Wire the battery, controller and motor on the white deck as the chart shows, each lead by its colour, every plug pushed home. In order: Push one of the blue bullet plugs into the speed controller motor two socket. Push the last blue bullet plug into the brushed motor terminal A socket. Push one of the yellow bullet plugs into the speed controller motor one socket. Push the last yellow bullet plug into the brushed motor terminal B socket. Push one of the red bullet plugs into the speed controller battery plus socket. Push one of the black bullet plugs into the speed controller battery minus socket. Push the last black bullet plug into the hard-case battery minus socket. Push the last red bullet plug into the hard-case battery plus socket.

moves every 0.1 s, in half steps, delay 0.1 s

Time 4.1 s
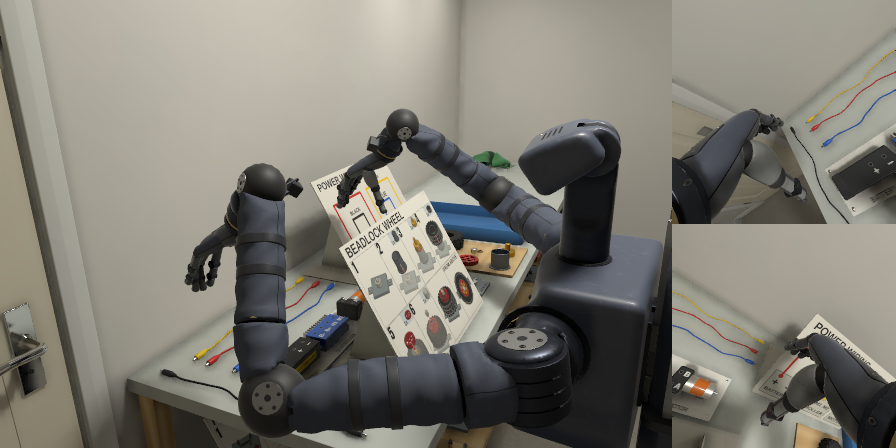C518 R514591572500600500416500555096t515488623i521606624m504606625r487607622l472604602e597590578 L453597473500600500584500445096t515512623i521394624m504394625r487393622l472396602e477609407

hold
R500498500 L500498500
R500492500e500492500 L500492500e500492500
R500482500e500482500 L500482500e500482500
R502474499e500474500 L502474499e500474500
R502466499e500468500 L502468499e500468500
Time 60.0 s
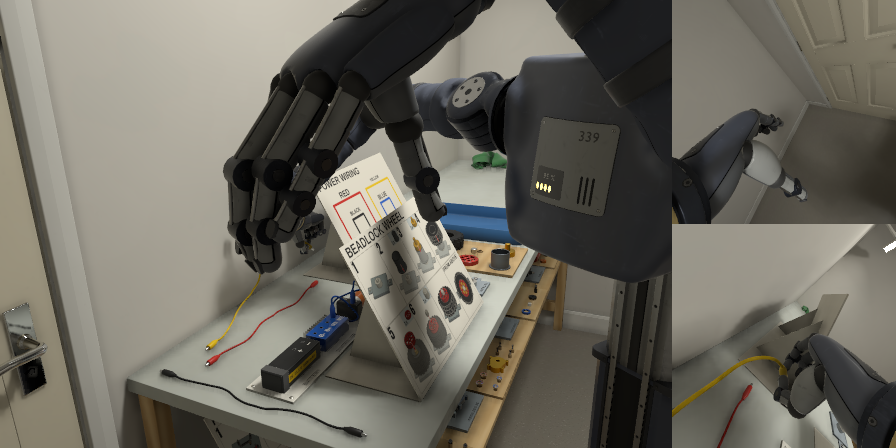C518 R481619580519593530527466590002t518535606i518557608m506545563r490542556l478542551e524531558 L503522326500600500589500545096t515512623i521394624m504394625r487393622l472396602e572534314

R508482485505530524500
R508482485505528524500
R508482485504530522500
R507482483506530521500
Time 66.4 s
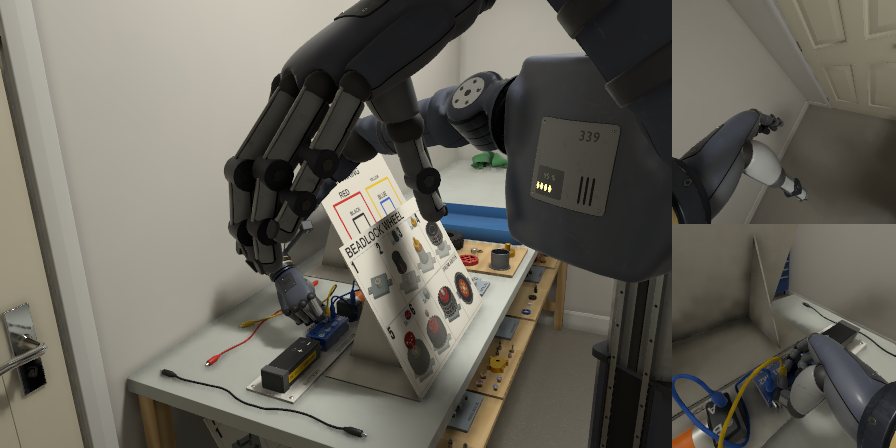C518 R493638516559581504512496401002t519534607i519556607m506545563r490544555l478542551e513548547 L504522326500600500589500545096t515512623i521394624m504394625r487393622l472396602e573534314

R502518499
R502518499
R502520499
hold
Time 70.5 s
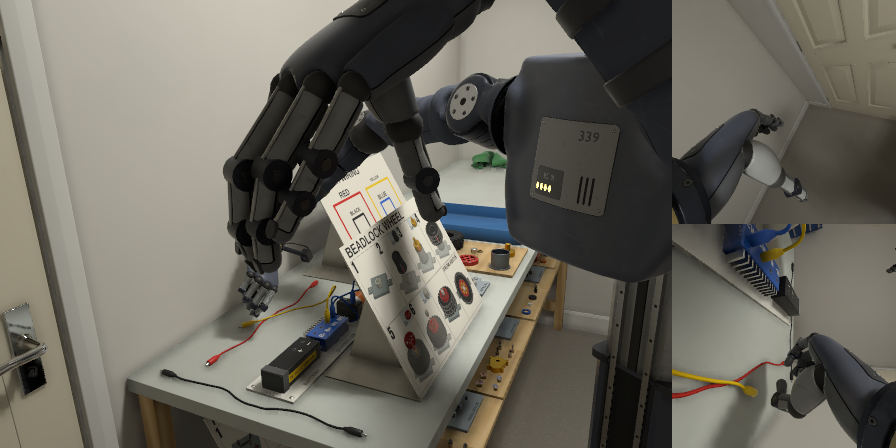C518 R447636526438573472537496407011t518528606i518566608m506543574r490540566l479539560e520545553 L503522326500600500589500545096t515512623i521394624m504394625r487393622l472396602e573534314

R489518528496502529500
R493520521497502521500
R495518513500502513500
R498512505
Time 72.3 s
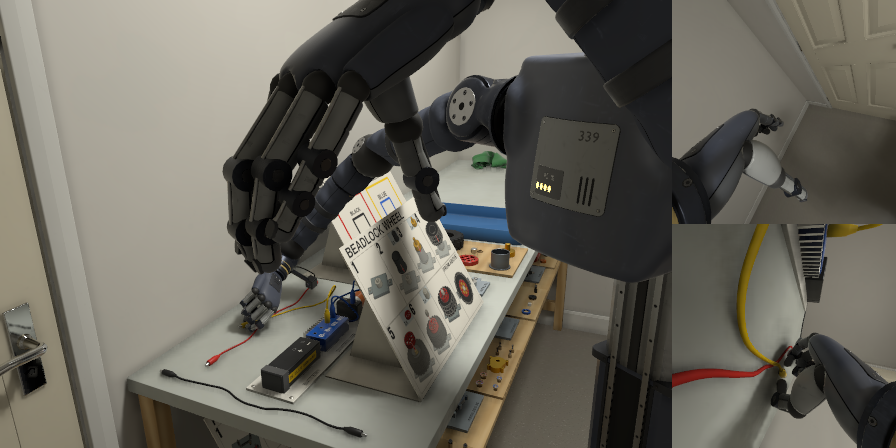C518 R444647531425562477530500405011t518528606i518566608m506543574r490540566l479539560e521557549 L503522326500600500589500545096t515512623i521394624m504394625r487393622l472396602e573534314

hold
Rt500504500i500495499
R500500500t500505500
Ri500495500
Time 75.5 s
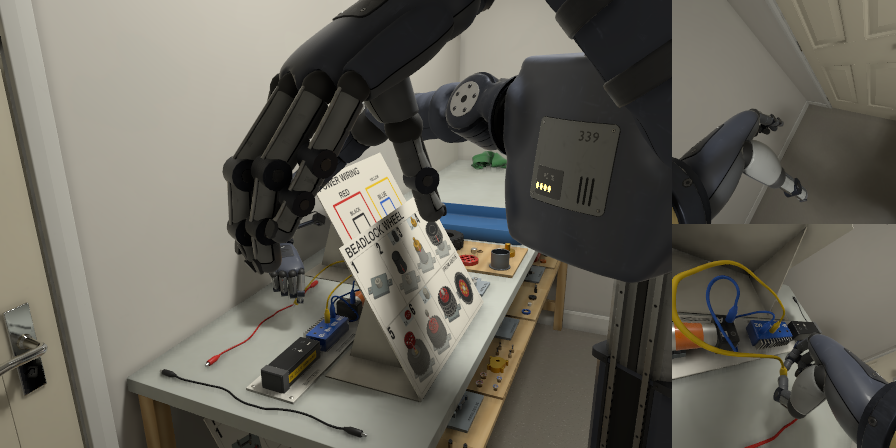C518 R477635534508599487525486404001t518534606i519557608m507545563r490543556l478542551e520540554 L503522326500600500589500545096t515512623i521394624m504394625r487393622l472396602e573534314

R545482500514494464500t501508497i502491495
R545482500514494466500t501507497i502492495
R543480501514494466500
R543480501516494465500
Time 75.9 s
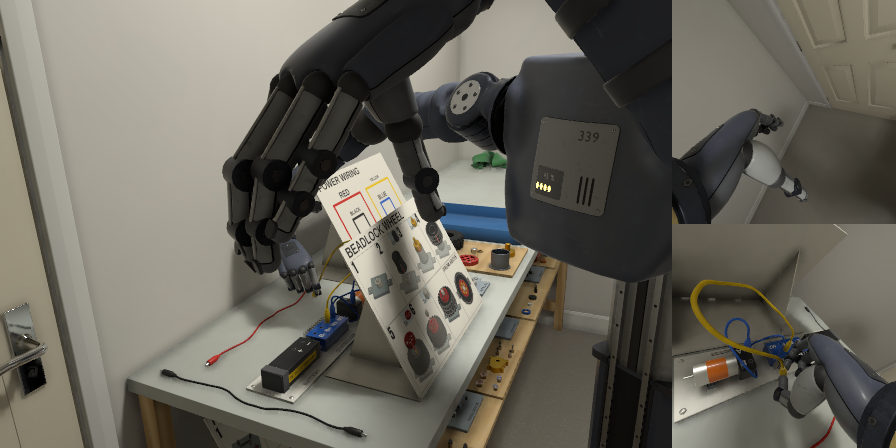C518 R488630535537593499526489404001t518534606i520557608m507545563r490543556l478542551e520540554 L503522326500600500589500545096t515512623i521394624m504394625r487393622l472396602e573534314

R545484500517494467500
R544488498517494467500
R539492498518494469500
R530506498513496478500
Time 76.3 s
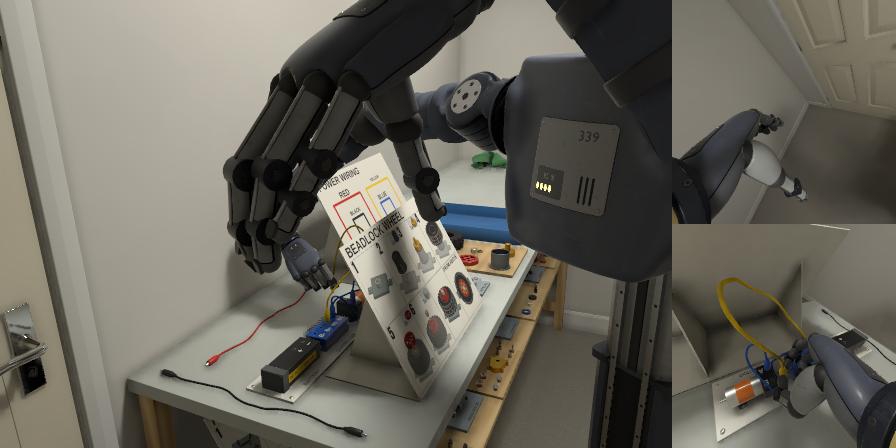C518 R497627536556582511528494404001t518534606i520557608m507545563r490543556l478542551e519540554 L503522326500600500589500545096t515512623i521394624m504394625r487393622l472396602e573534314

R521518498507498488500
R512520501
R504514500
R500508500
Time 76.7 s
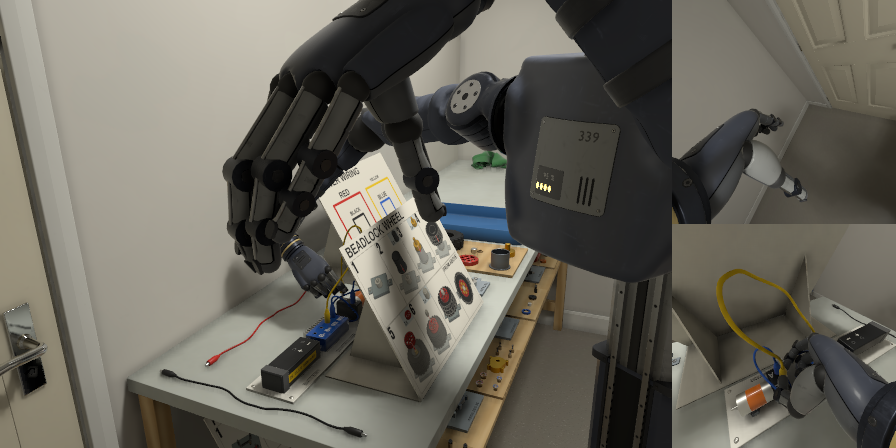C518 R501630536562577516529496404001t518534606i520557608m507545563r490543556l478542551e518544552 L503522326500600500589500545096t515512623i521394624m504394625r487393622l472396602e573534314

hold
hold
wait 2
R500502500
R501504502
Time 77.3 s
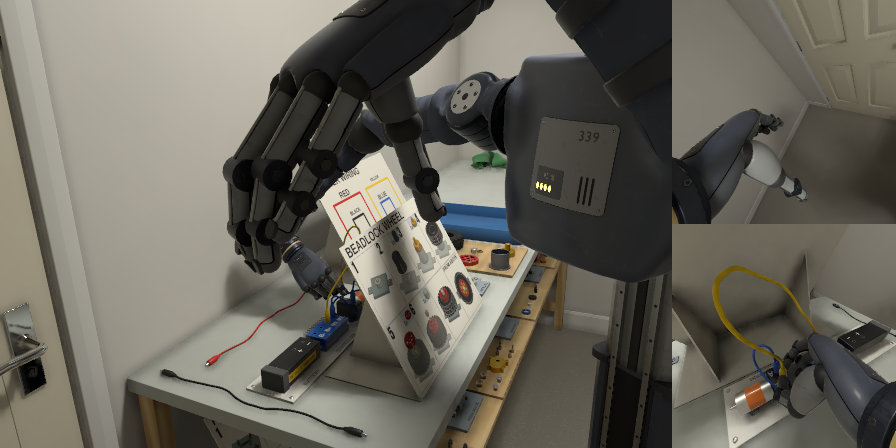C518 R501631536562577516529496404001t518534606i520557608m507545563r490543556l478542551e518544552 L503522326500600500589500545096t515512623i521394624m504394625r487393622l472396602e573534314

R501508502
R500510500
R500510500
R500510500
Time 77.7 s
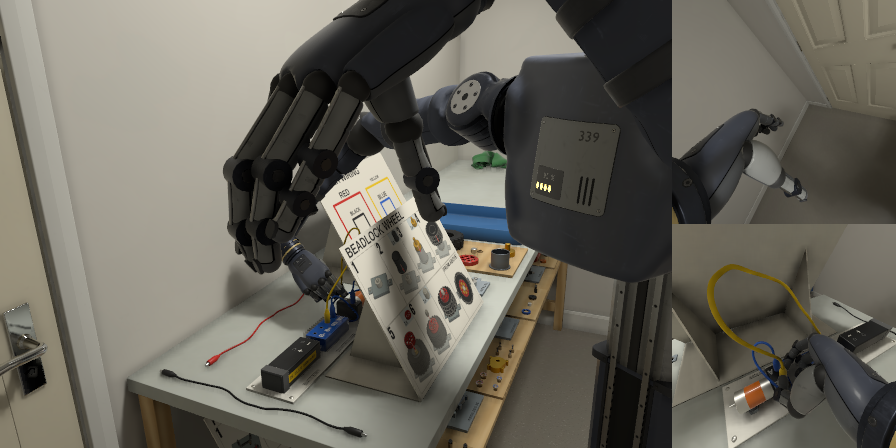C518 R501633536562577516529496404001t518534606i520557608m507545563r490543556l478542551e517545551 L503522326500600500589500545096t515512623i521394624m504394625r487393622l472396602e573534314

R500510500
R500508500
R502506499t502509496i501490494
Rt502511495i501488493
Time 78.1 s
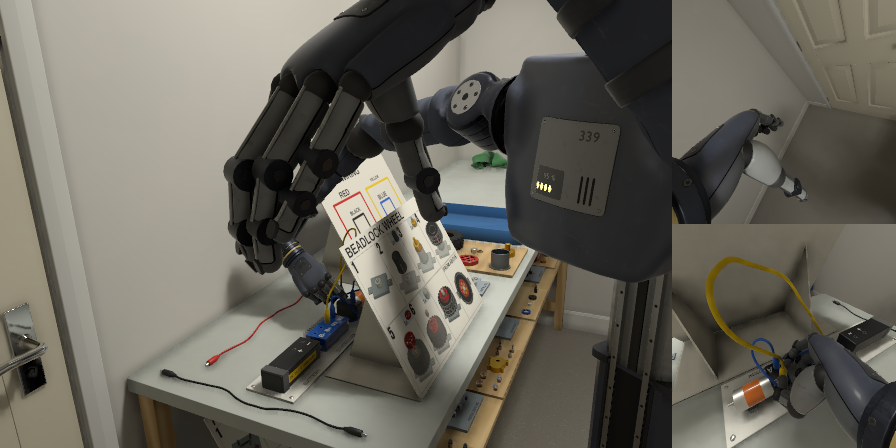C518 R501634536562577516529496404001t518534606i520557608m507545563r490543556l478542551e517546551 L504522326500600500589500545096t515512623i521394624m504394625r487393622l472396602e573534314

Rt501513494i501487492
Rt501514493i501486491
Rt501516492i501484489
Rt502517492
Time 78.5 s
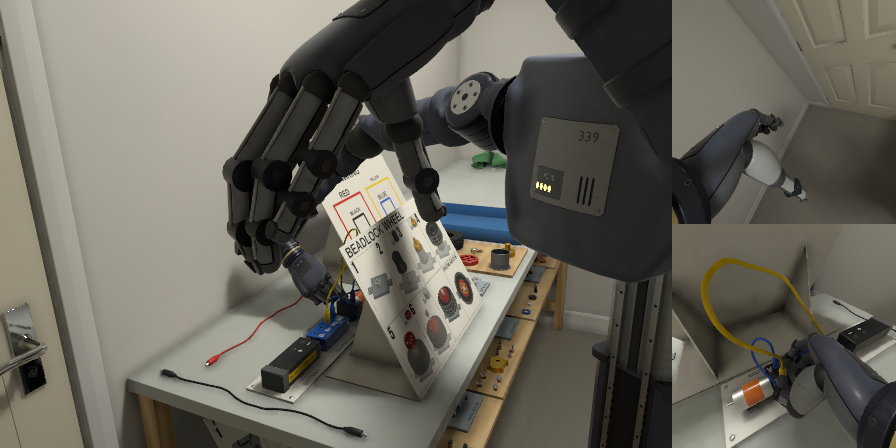C518 R501634536562577516529496404001t519534606i520556608m507545563r490543556l478542551e517546551 L503522326500600500589500545096t515512623i521394624m504394625r487393622l472396602e573534314

Rt501517490
Rt501518490
hold
R501506502t501520488i504481487
R501510502t501521487
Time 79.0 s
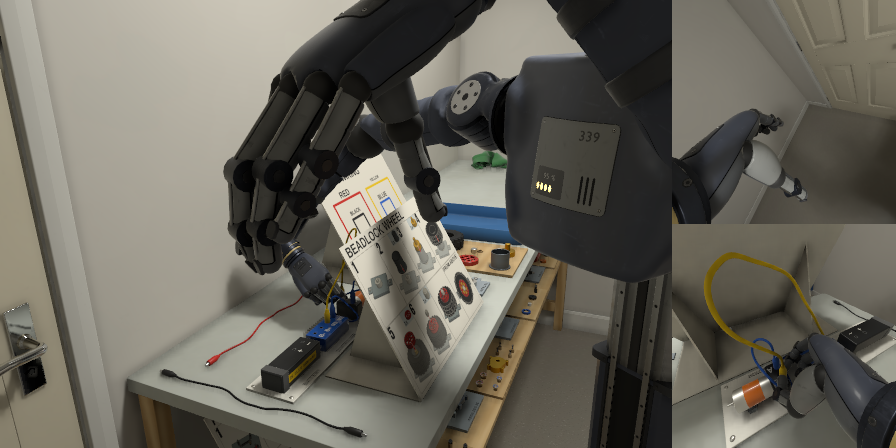C518 R501634536562577516529496404001t519534606i519557608m507545563r490543556l478542551e517547551 L504522326500600500589500545096t515512623i521394624m504394625r487393622l472396602e573534314

R501514502
R503518501i504480487
R503520501
R503520501
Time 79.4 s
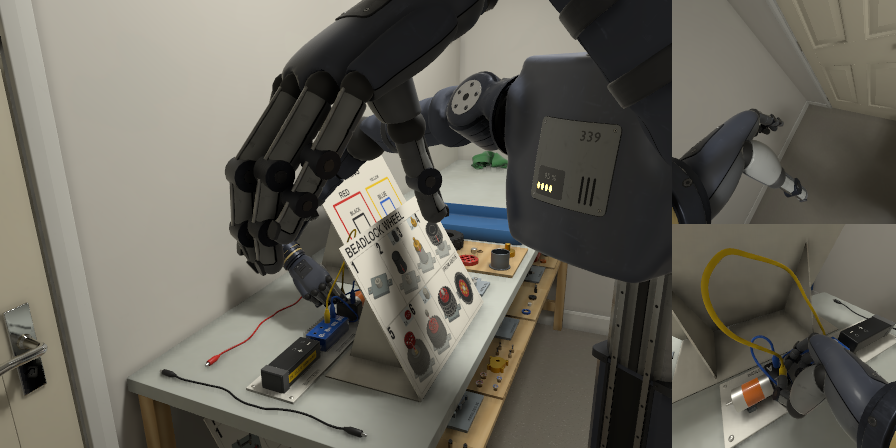C518 R501636536562577516529496404001t519534606i519557608m507545563r490543556l478542551e517548550 L504522325500600500589500545096t515512623i521394624m504394625r487393622l472396602e573534314

R503520501
hold
R503518501
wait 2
R503510501
R503502501
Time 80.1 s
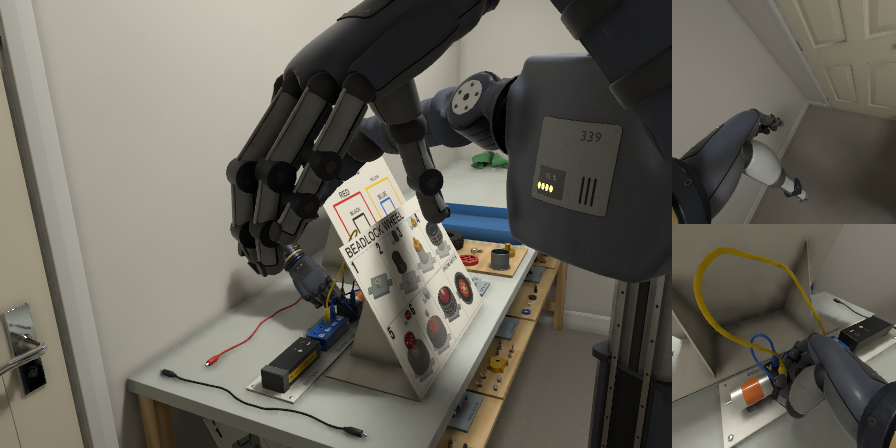C518 R501636536562577516529496404001t520534606i519557608m507545563r490543556l478542551e516548550 L504522325500600500589500545096t515512623i521394624m504394625r487393622l472396602e573534314

R503496501
R503494501
R504494500
R504494500t501522487i505479485
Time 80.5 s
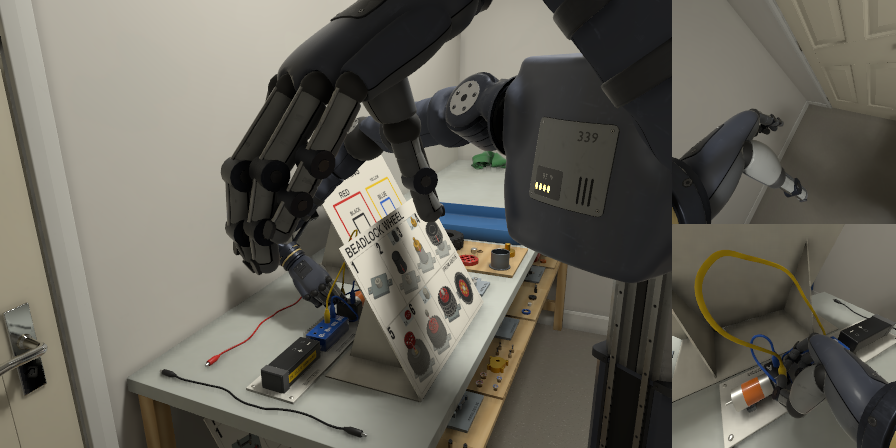C518 R501636536562577516529496404001t520535607i519557609m507545563r490543556l478542551e517547550 L503522326500600500589500545096t515512623i521394624m504394625r487393622l472396602e572534314

hold
hold
hold
hold
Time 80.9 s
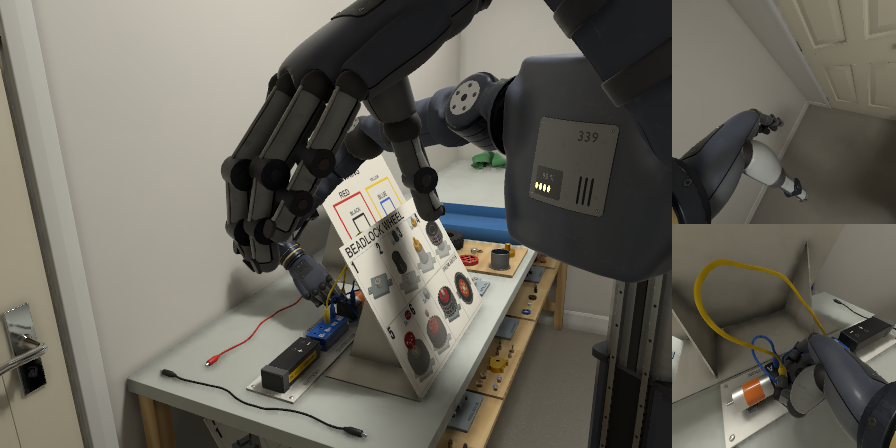C518 R501635536562577516529496404001t518535607i518557610m507545563r490543556l478542551e517547551 L503522326500600500589500545096t515512623i521394624m504394625r487393622l472396602e572534314

R502500499t502522486
R502502499t501516490i503485489m500500502r500500502l500499501
R497496499t500504496i501498495m500499507r500499504l501498505
R494486496t499494499i499508498m500498508r500498508l501498508
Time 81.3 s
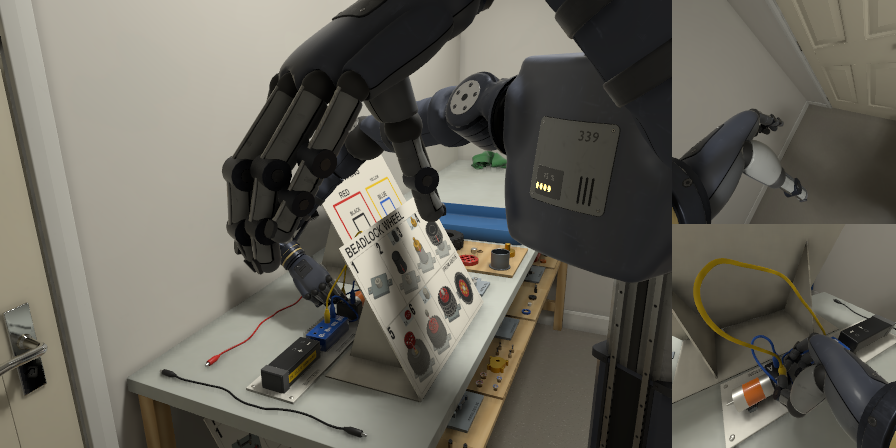C518 R501635536562577516529497404001t519535607i519557609m507544564r490542557l478541551e517547550 L503522326500600500589500545096t515512623i521394624m504394625r487393622l472396602e573534314

R487472495t499492500i499510498m500500506
R482462495498498501500t499491501i498510500m500500505
R483460497493490504500t500496500i499505500r500500502l500500502
R482462500486482507500i499500500r500500502
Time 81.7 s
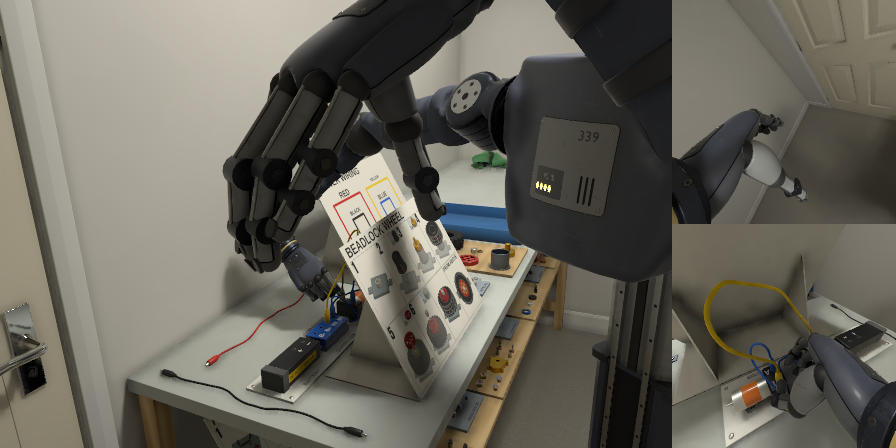C518 R498628535560578516532495405014t517527607i517567607m507543573r490541564l479539559e517544551 L503522326500600500589500545096t515512623i521394624m504394625r487393622l472396602e572534314

R486470503482474509500t500501500
R490480503479470508500i500499500
R494484505479468508500
R496486504479468508500
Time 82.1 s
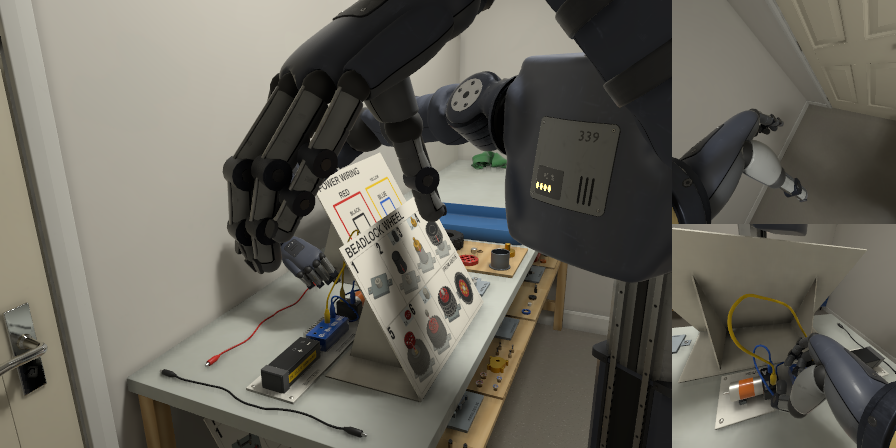C518 R495624536553583516549485414012t517527606i517566607m507543574r490541566l479539560e517543551 L503522326500600500589500545096t515512623i521394624m504394625r487393622l472396602e573534314

R496488506481466507500
R496490506483466506500
R496492506485464505500
R495494509487464504500
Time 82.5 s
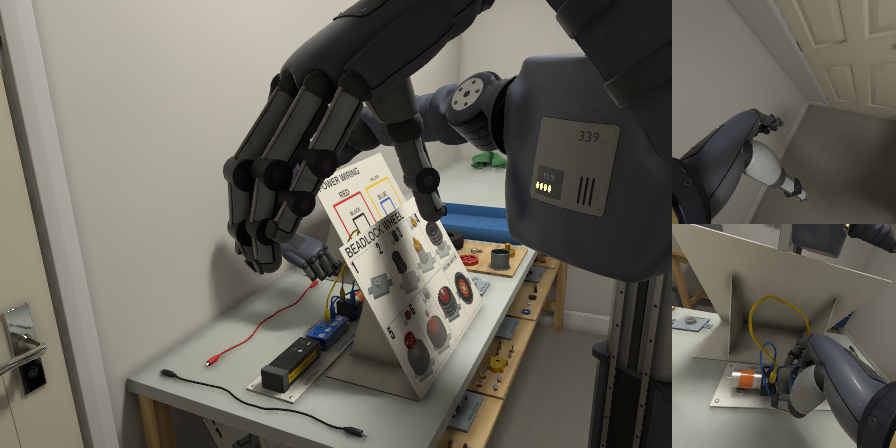C518 R494621538543589516572477434012t517528607i517566607m507543574r490541566l479539560e516542551 L503522326500600500589500545096t515512623i521394624m504394625r487393622l472396602e573534314

R495494509487464504500
R496494511487464504500
R496496511488464504500
R497498513490462503500
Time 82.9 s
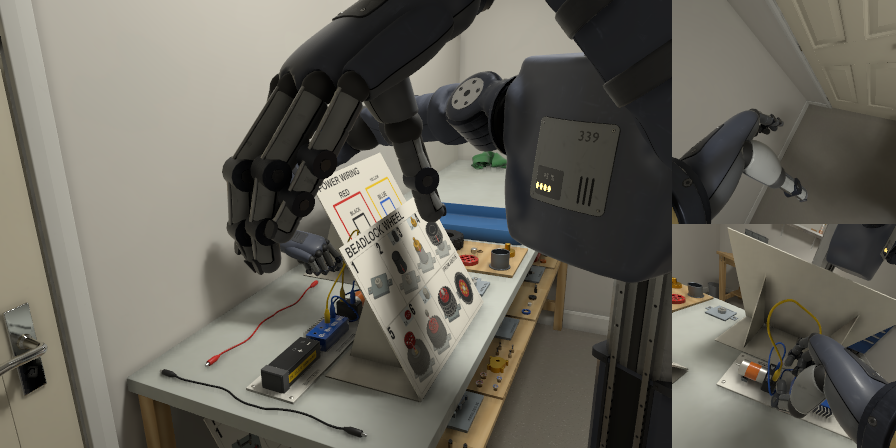C518 R493621540536592518586475455012t517528607i517566607m507543574r490541566l479539560e516542551 L503522326500600500589500545096t515512623i521394624m504394625r487393622l472396602e573534314

R497498513492462502500
R497498513494462501500
R497498513494462501500
R498498514493462499500
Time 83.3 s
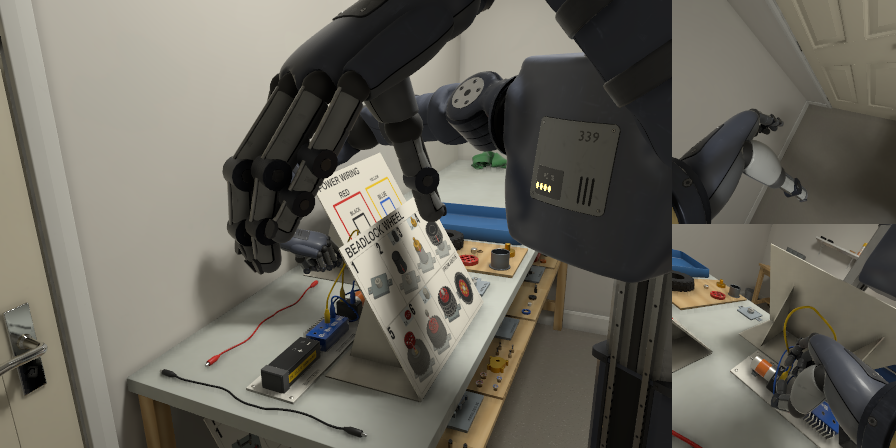C518 R492620543529593522596474486012t517528607i517566607m507543574r490541566l479539560e516541551 L503522326500600500589500545096t515512623i521394624m504394625r487393622l472396602e573534314

R498500514495462498500
R498502514496462497500
R496502515498462496500
R497502517500462496500
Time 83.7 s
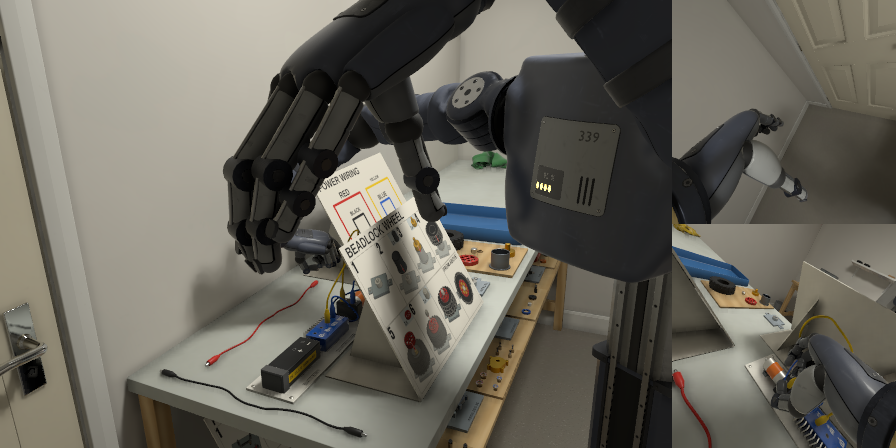C518 R491620546524594525595472511012t517528607i517566607m507543574r490541566l479539560e516541551 L503522326500600500589500545096t515512623i521394624m504394625r487393622l472396602e573534314

R497504517500462496500
R497504517499462494500
R497504517501462493500
R498506519503462492500
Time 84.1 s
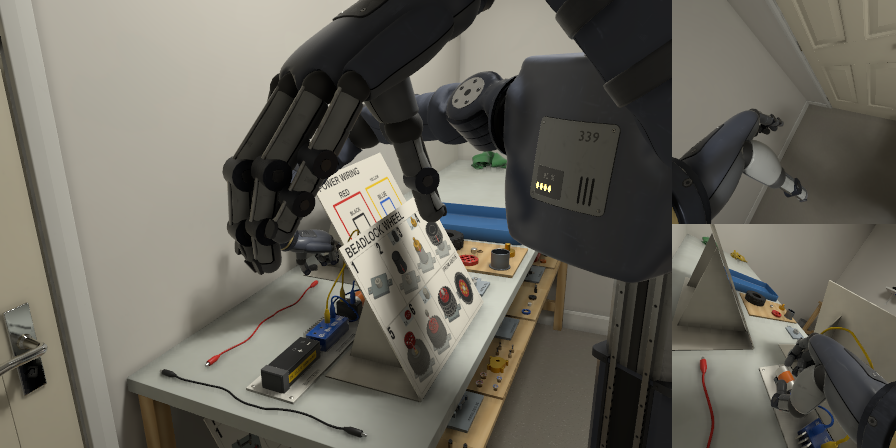C518 R490621550520593531587469538012t517528607i517566607m507543574r490541566l479539560e516541551 L503522326500600500589500545096t515512623i521394624m504394625r487393622l472396602e573534314

R496506520502462490500
R496506520504462489500
R496508520503464487500e496500497
R496508520503464487500e494498496
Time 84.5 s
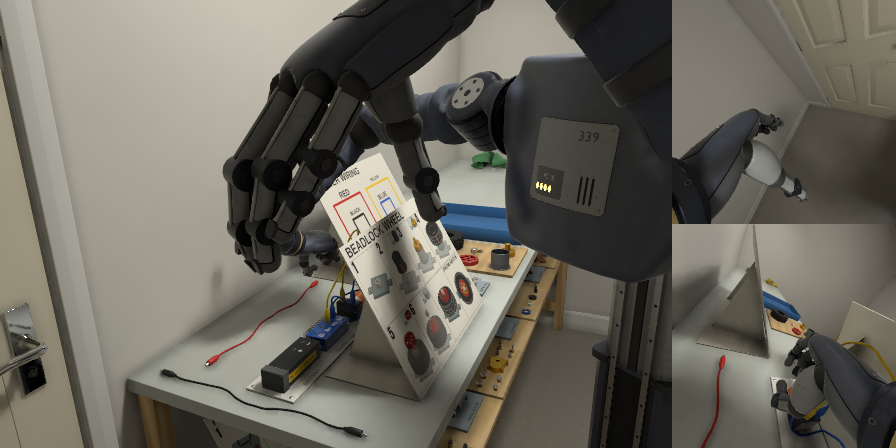C518 R489622554517591538571462560012t517528607i517566607m507543574r490541566l479539560e516541552 L503522326500600500589500545096t515512623i521394624m504394625r487393622l472396602e573534314

R495508521503464487500
R495508522504464485500
R496510524505466482500
R495510522504466480500
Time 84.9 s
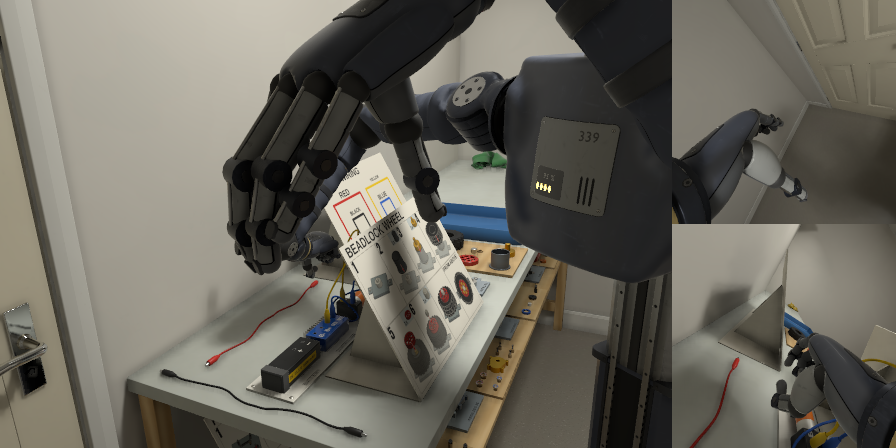C518 R488624559516588544548454575012t517528607i517566607m507543574r490541566l479539560e516541551 L503522326500600500589500545096t515512623i521394624m504394625r487393622l472396602e573534314

R495510522504466480500
R495512522504468480500
R496512524503468479500
R496512524502468477500
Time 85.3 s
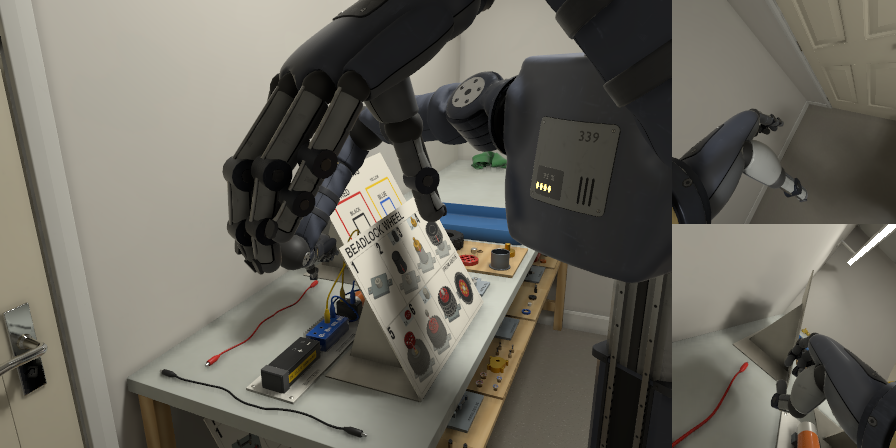C518 R487627564518584551521446582012t517528607i517566607m507543574r490541566l479539560e516542551 L503522326500600500589500545096t515512623i521394624m504394625r487393622l472396602e573534314

R496512524501470475500
R495512522499472476500
R495512522498472474500
R496514524500472473500
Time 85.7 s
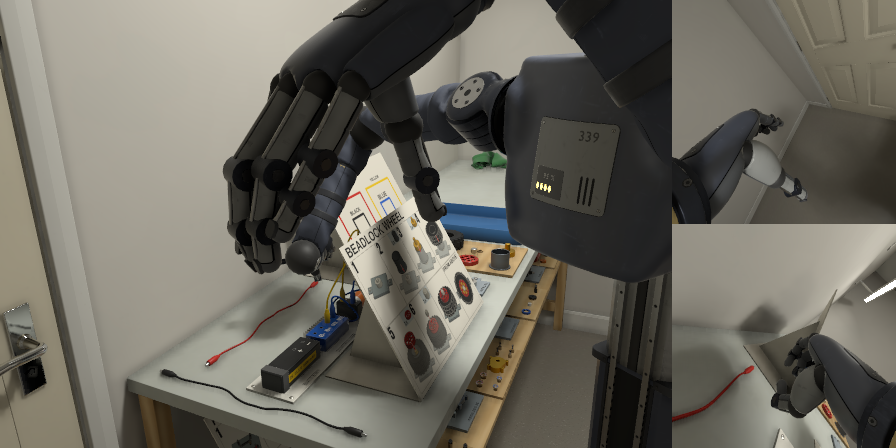C518 R486629570522581555492445583012t517528607i517566607m507543574r490541566l479539560e517542552 L503522326500600500589500545096t515512623i521394624m504394625r487393622l472396602e573534314

R495514525499474471500
R494514523497474472500
R495514522497476470500
R497514521496478469500
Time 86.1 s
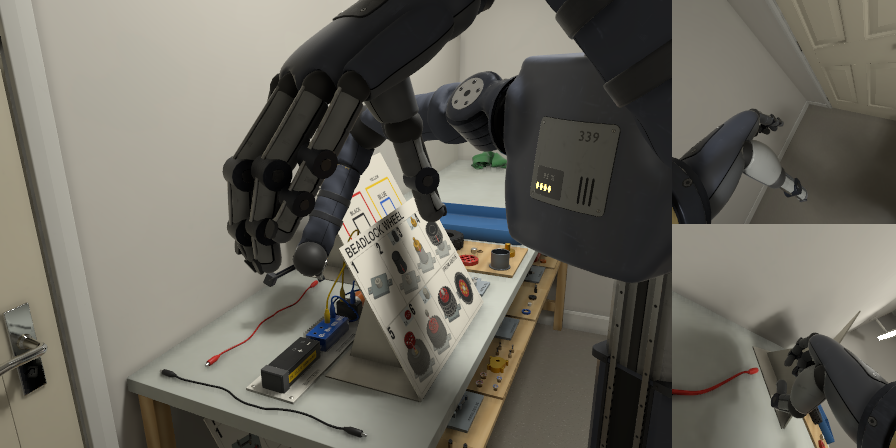C518 R485632576528575559461453579012t517528607i517566607m507543574r490541566l479539560e518542553 L503522326500600500589500545096t515512623i521394624m504394625r487393622l472396602e573534314

R495514522494478470500
R495514522494478470500
R495514521493480468500
R496514520490482467500
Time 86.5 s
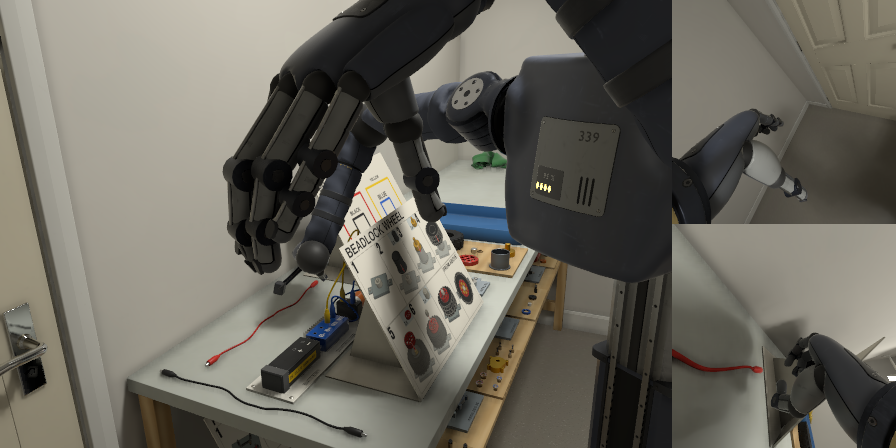C518 R485635580535571561442466574012t517528607i517566607m507543574r490541566l479539560e519541554 L503522326500600500589500545096t515512623i521394624m504394625r487393622l472396602e573534314

R495516518490484467500
R495516516490484467500
R495514512489486470500
R496512511491488473500
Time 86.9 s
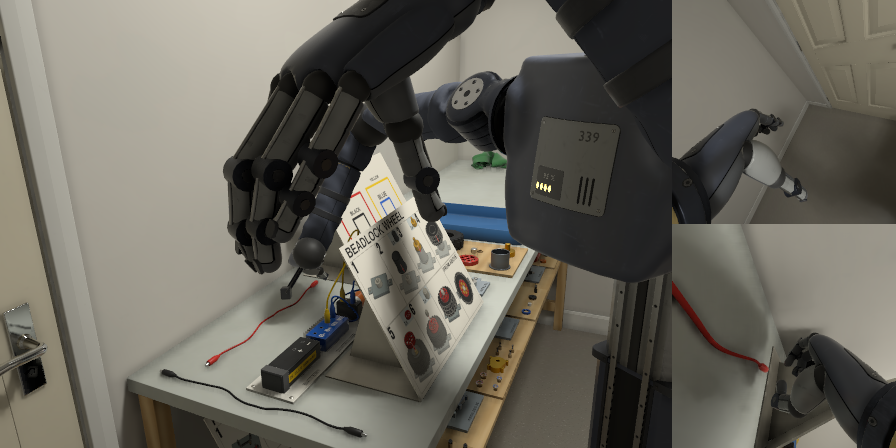C518 R484638584545565561427487568012t517528607i517566607m507543574r490541566l479539560e519540554 L503522326500600500589500545096t515512623i521394624m504394625r487393622l472396602e573534314

R499510507493492481500
R500508504496496488500
R501504502
R500502500499500498500
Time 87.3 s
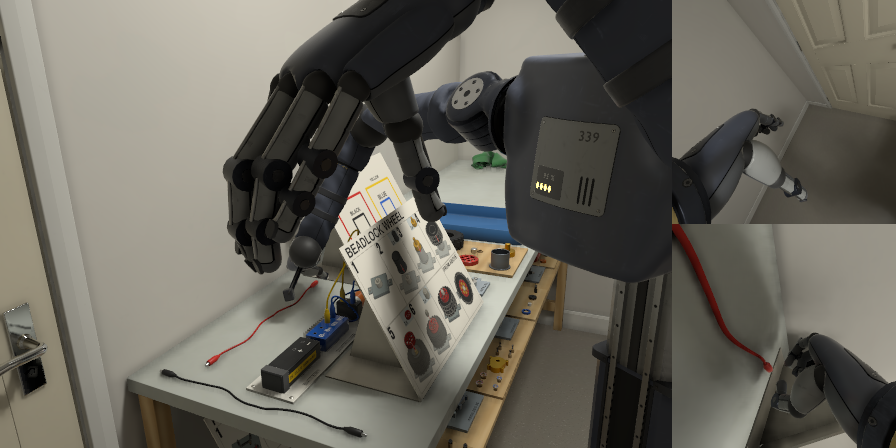C518 R484640585550562561423500564012t517528607i517566607m507543574r490541566l479539560e519541553 L503522326500600500589500545096t515512623i521394624m504394625r487393622l472396602e573534314

hold
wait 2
R501502502
R500506504
R500514504499500503500
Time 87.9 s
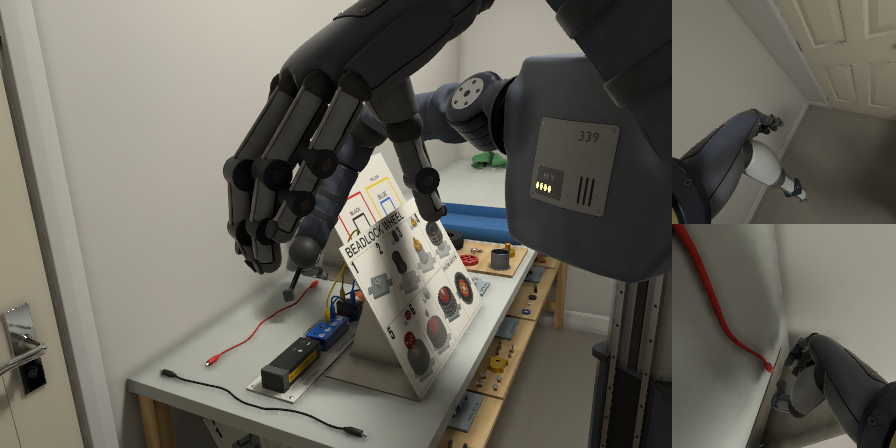C518 R484641585551562560423500564012t517528607i517566607m507543574r490541566l479539560e519541553 L503522326500600500589500545096t515512623i521394624m504394625r487393622l472396602e573534314

R498518505
R499520503
R500520500
R500518500
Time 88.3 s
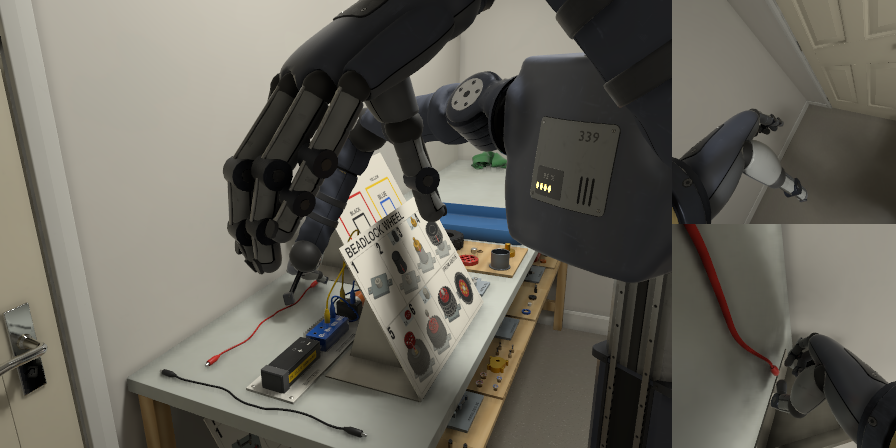C518 R484645586550562560423500564012t517528607i517566607m507543574r490541566l479539560e518544552 L503522326500600500589500545096t515512623i521394624m504394625r487393622l472396602e573534314

R500514500
R500508500
hold
hold
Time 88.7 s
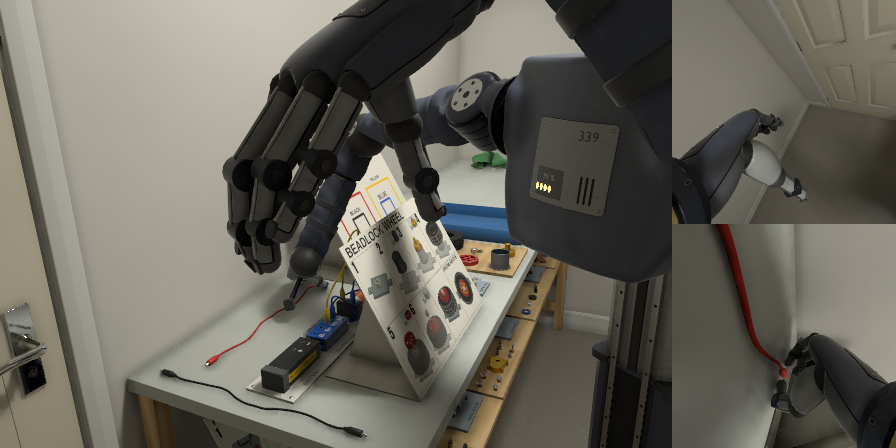C518 R484647586550562560423500564012t517528607i517566607m507543574r490541566l479539560e517546551 L503522326500600500589500545096t515512623i521394624m504394625r487393622l472396602e573534314

Rt500503500i500496501
Rt500504500
Ri500495500
Rt501503500i501494500
Ri501494500
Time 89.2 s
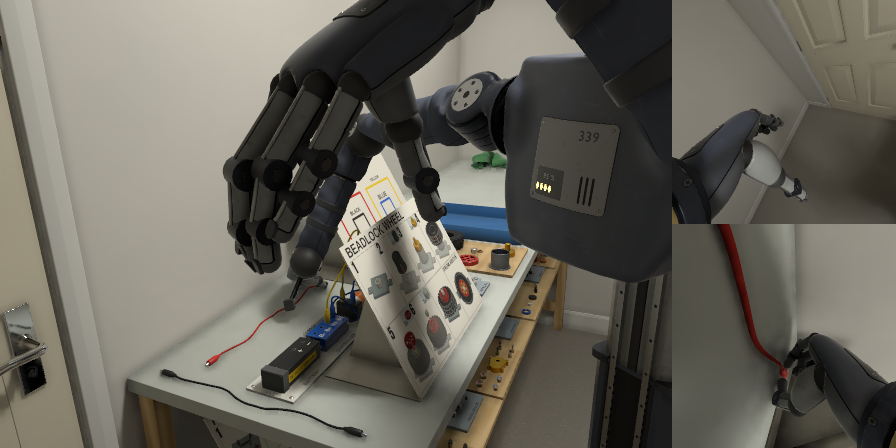C518 R483647586550562560423500564007t517531607i518562608m507543574r490541566l479539560e517546551 L503522326500600500589500545096t515512623i521394624m504394625r487393622l472396602e573534314

Rt501502500i501495500
Rt500503500i501494500
R500502500t500500499i500498498
Rt500504497i501494496m500500498r500500498l500500498
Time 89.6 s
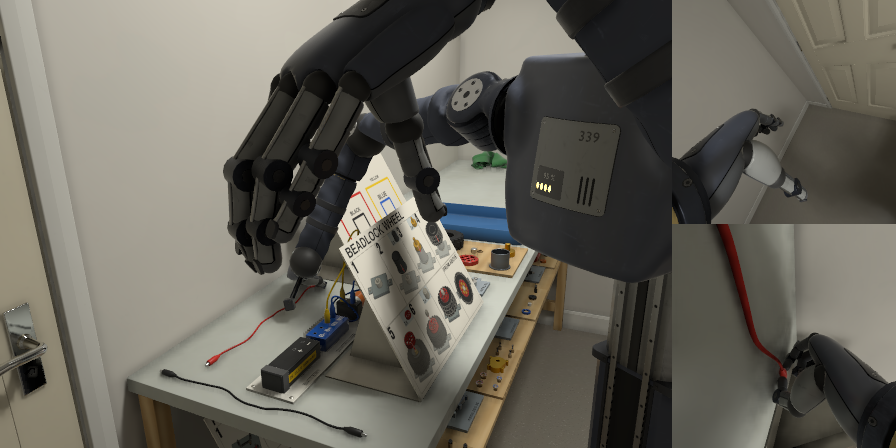C518 R483647586550562560423499564002t518533607i519557609m507543574r490541566l479539560e517546551 L503522326500600500589500545096t515512623i521394624m504394625r487393622l472396602e573534314

Rt501508495i502492494m500500497r500500497
Rt501506497i501494496m500500497l501500497
Rt500503499i500495498m500500497r500500497
Rt500504498i500494496m500500497r500500497l501501497
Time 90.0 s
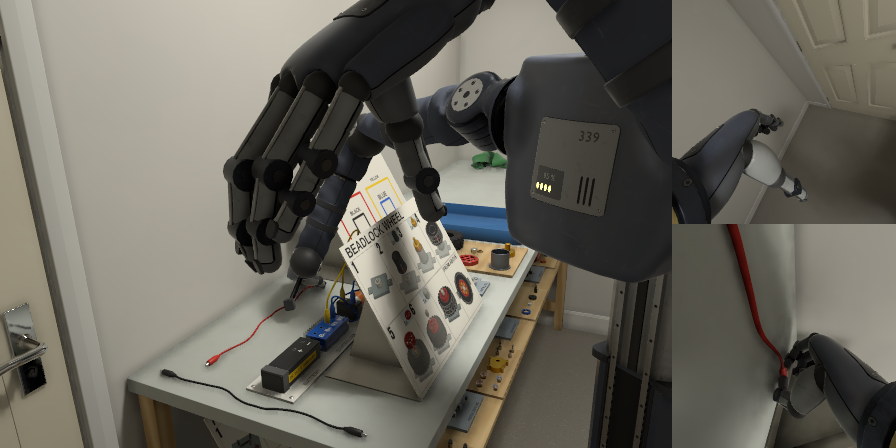C518 R484647586550563560423499564001t518534605i519557608m507543571r490540563l479539557e517546551 L504522326500600500589500545096t515512623i521394624m504394625r487393622l472396602e573534314

Rt500501499i501496498m500500497
Rt500502499i501495497m500500497r500500497l500500498
Rt500501499m500500497l500500498
Rt500502499m500500497r500501497l500500498
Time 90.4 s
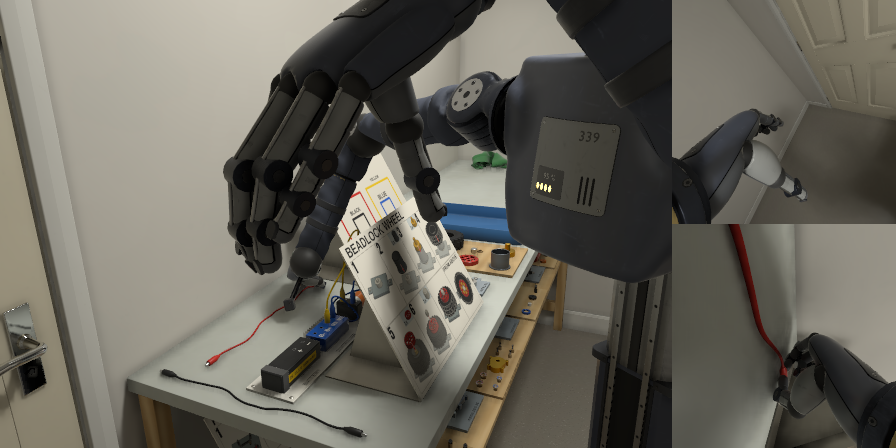C518 R484647586550563560423499564001t518534606i518557608m507543567r490540559l479540554e517546551 L504522326500600500589500545096t515512623i521394624m504394625r487393622l472396602e573534314

R500496500t500505498i501492496m500500497l500501498
R498480496499502503500t501509495i503488493m500501498
R498462492499508507500t501506497i502491495r500501498l500501498
R496458488503516514500t500504498i501493496m500501499
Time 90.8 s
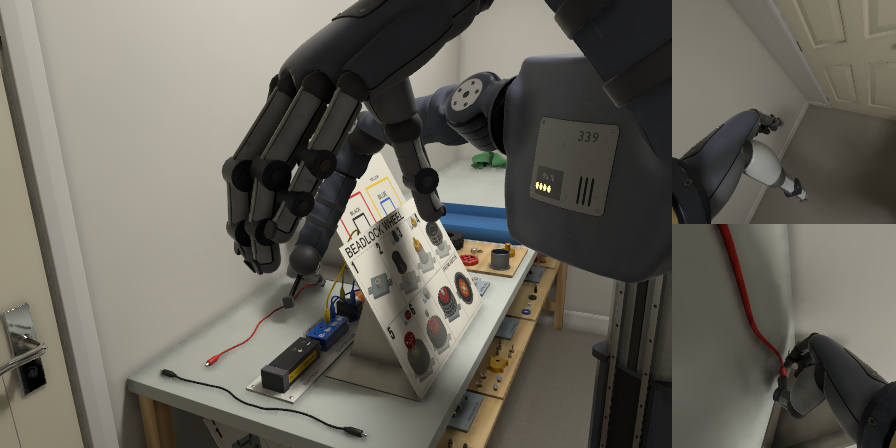C518 R483643585550564558425498566001t518534606i518557608m507544564r490541557l478541552e518543552 L503522326500600500589500545096t515512623i521394624m504394625r487393622l472396602e573534314

R495462485505524520500m500501499l500501499
R494468483507528523500t500505497r499501499
R494470483507528523500t499504498
R494472483507528523500t500505497i502493495
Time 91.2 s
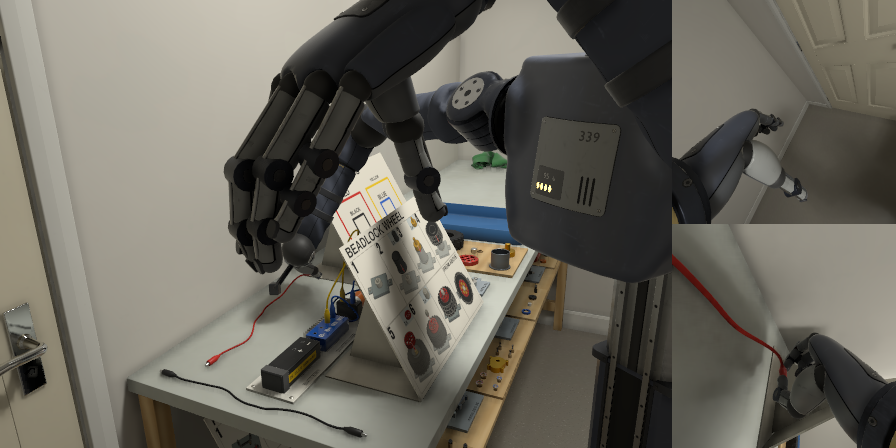C518 R482637582549569553438485577002t518534606i518557608m507545563r490542556l478542551e518541553 L503522326500600500589500545096t515512623i521394624m504394625r487393622l472396602e573534314

R496472484508530525500t499504498i501493496
R497472481506528526500
R498474479505528524500
R496476479505528524500
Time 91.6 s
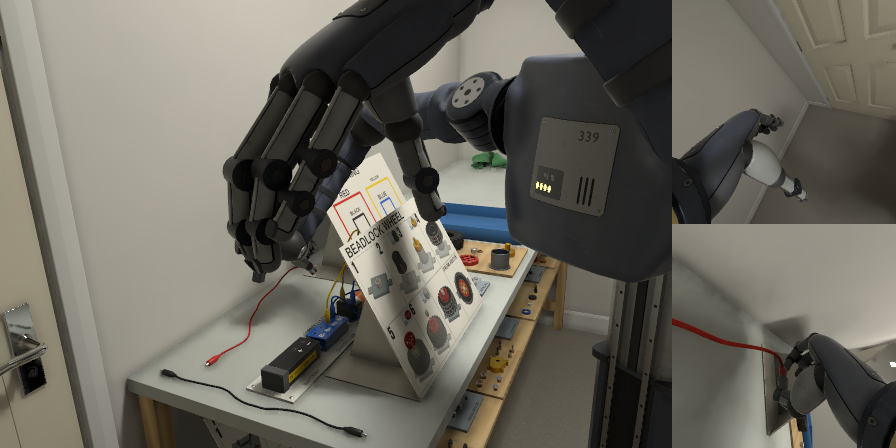C518 R481631577546577545462470588002t518534606i518557608m507545563r490543556l478542551e518540553 L503522326500600500589500545096t515512623i521394624m504394625r487393622l472396602e572534314

R496476479504528527500
R496476479504528527500
R498478479503528525500
R497480477503528525500
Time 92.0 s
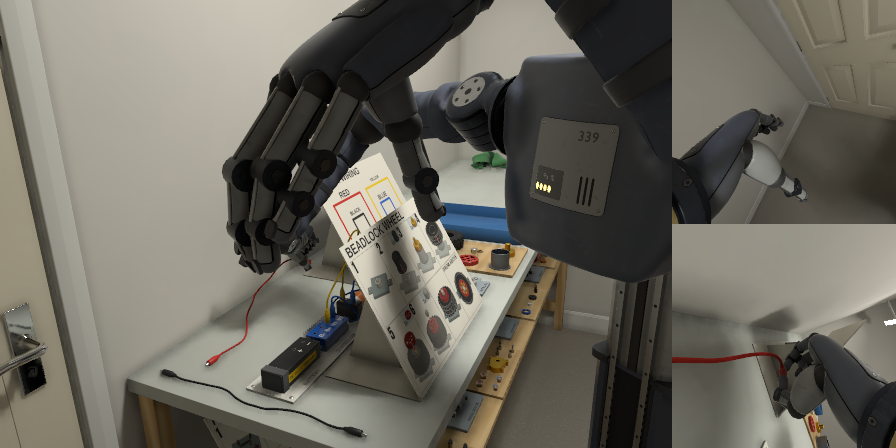C518 R480626572538584539488463592002t518534606i518557608m507545563r490543556l478542551e518539553 L503522326500600500589500545096t515512623i521394624m504394625r487393622l472396602e572534314

R497480477503528525500
R499480476503528525500
R499480476504528522500
R499482476504528522500
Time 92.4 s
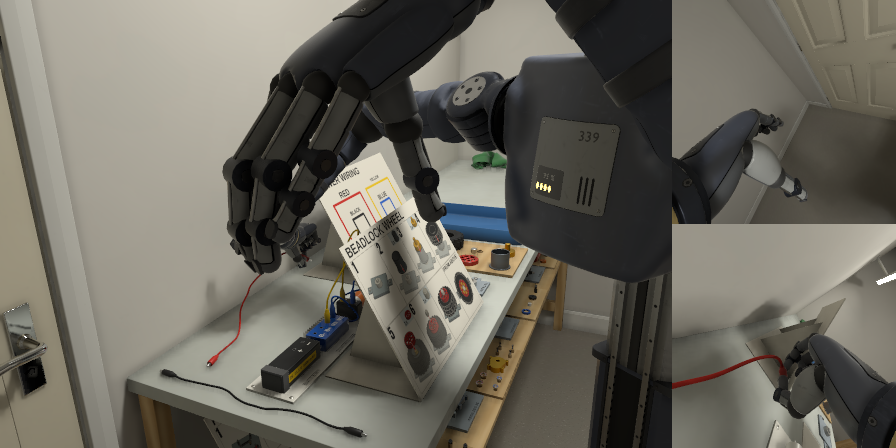C518 R479622568531589535511460591002t518534606i518557608m507545563r490543556l478542551e518538553 L503522326500600500589500545096t515512623i521394624m504394625r487393622l472396602e573534314

R498484474503530525500
R498486474503530525500
R499486476504530522500
R501486475504530521500
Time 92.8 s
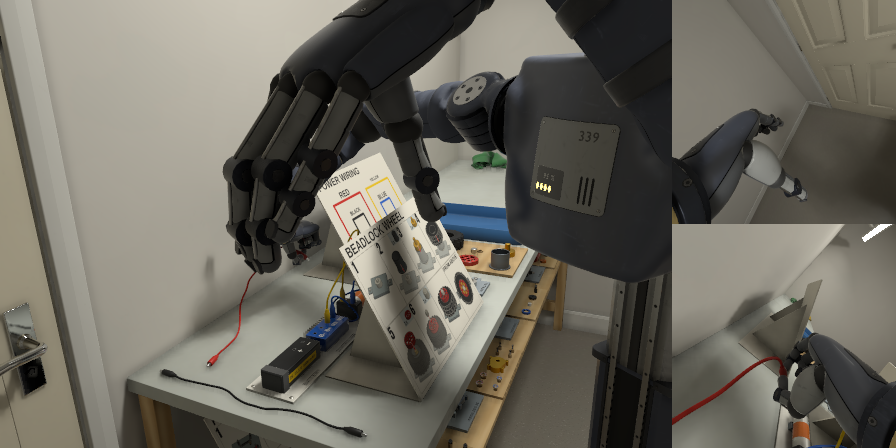C518 R479619562521592532538462584002t518534606i518557608m507545563r490543556l478542551e517538553 L503522326500600500589500545096t515512623i521394624m504394625r487393622l472396602e573534314

R501486475504530522500
R500488473504530522500
R500490473504532521500
R500490473503532519500
